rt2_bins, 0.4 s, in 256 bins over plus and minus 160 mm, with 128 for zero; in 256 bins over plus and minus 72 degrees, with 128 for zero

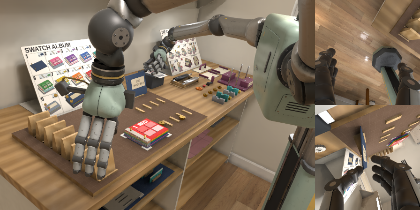R 553 -530 135, 26 84 -47, -83 45 33, 17, tips 0 -18 145, 23 17 147, 0 17 147, -23 17 147. L 494 402 270, 0 0 -100, 0 -100 0, 126, tips 0 76 145, 23 -74 147, 0 -74 147, -23 -74 147. Base. Camera 355 875 610, 8 -90 -43, -98 -16 14

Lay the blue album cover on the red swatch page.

0 132 131 112 129 125 129 219 128 128 128 128 128 128 128 128 128 128 128 128 128 128 128 128 128 128 0 128 128 128 128 128 128 128 128 128 128 128 128 128 128 128
